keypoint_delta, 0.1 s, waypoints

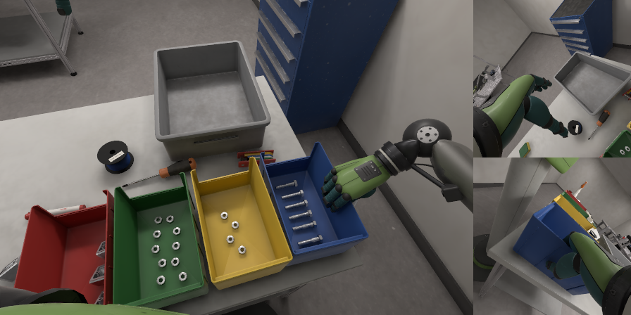R 228 528 229, -19 98 -7, -92 -21 -34, 0, tips 16 40 123, 19 52 125, 5 51 124, -13 49 121, -28 49 109. L -217 146 397, 0 100 0, -8 0 -100, 96, tips 15 12 123, 21 -106 124, 4 -106 125, -13 -107 122, -28 -104 102. Camera 590, 0 82 57, 100 0 0

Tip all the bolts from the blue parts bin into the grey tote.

R500500500500499499500499499t503528485i500480490m500493496r501495497l501499499 L500500500
